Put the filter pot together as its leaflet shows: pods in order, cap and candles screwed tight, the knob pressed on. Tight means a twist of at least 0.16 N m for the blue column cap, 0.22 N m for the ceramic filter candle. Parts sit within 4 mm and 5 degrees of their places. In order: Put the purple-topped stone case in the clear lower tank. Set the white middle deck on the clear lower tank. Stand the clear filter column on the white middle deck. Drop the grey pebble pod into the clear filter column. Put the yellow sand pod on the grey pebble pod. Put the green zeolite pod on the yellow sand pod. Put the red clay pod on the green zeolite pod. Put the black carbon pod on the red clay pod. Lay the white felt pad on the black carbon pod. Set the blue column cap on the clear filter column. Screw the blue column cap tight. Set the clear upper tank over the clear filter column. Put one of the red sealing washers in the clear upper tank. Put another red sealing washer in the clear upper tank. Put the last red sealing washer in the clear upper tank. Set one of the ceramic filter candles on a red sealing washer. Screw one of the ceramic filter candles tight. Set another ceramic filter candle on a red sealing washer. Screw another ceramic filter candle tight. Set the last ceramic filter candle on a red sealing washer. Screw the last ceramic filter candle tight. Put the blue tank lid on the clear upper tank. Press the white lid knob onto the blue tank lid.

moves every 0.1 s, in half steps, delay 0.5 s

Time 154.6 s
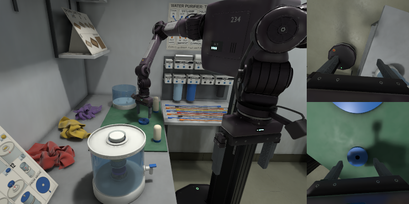C521 R488626508501600500421501561086e512494544 L551570329500600501402500481110e617474311

R503532499
R503544499
R501542498e474526475
R501528498e487522487
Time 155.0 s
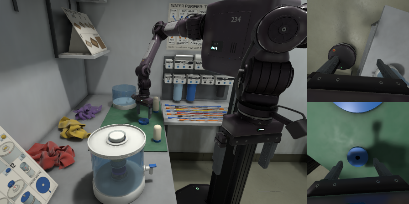C521 R488626508500600500421500561086e512494544 L551570329500600501402500481110e618474311

hold
R501500498
R503498499
R503498499500500500460
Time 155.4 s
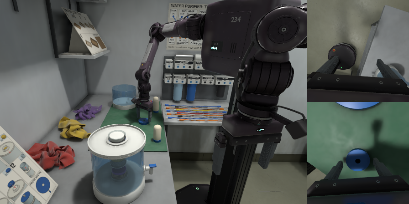C521 R488634508501600500421500561086e506498539 L551570329500600501402500481110e617474311

R502498501500500500460
R502498501500500500460
hold
R503498499500498500460
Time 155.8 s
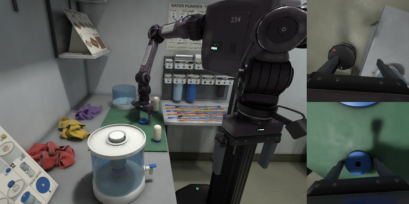C521 R488636507501600500421500561086e505500539 L551570329500600501402500481110e618474311

R503500499500500500490
R502488501500500500490
R500466500499500502490
R501454498
R504454501
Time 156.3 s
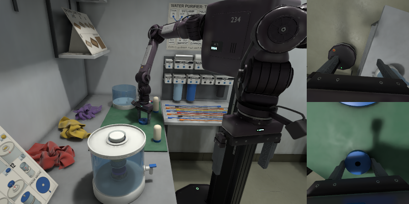C521 R488636508501600500421501561071e505500539 L551570329500600501402500481110e618474311

R503468499
R500486500
hold
hold
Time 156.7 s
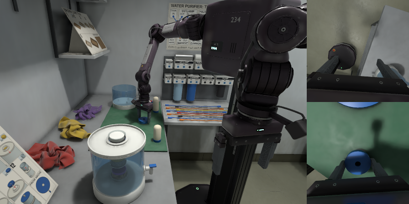C521 R488631507500600500421500561071e509496542 L551570329500600501402500481110e618474311

hold
R504498501
hold
hold
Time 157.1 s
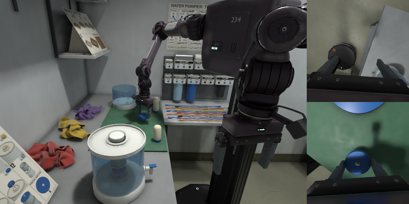C521 R488626507500600500421500561071e512495544 L551570329500600501402500481110e617474311

hold
hold
hold
R501500498
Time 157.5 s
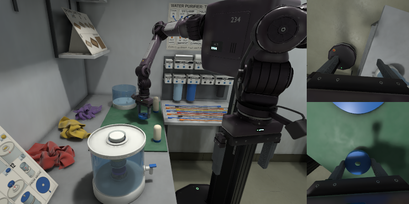C521 R488626508500600500421500561071e512494544 L551570329500600501402500481110e618474311

hold
hold
R503498499
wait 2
R502476497
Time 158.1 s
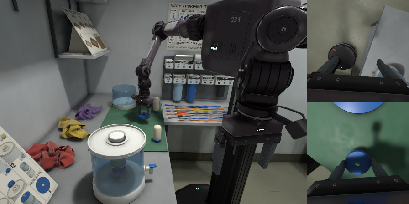C521 R488626507500600499421500561071e512495544 L551570329500600501402500481110e618474311

R501450491
R498432474
R496426456501498498500
R492430437501488498500
R491436421500480500500
R488446412502474501500
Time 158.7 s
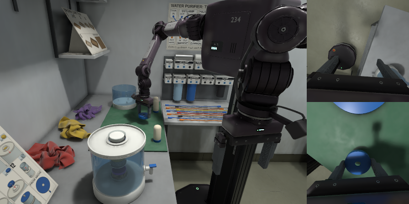C521 R488622507500600499421500561071e515493546 L551570329500600501402500481110e618474311

R487452409502468501500
R490458411500466500500
R492462415499466497500
R492464419500466500500e439502444
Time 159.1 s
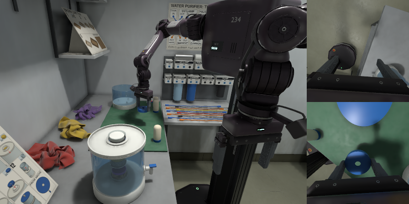C521 R486607496500600499417501556071e515492546 L551570329500600501402500481110e617474311

R491468424500464500500
R493472425500464500500
R492474427500466500500
R492474427500466500500
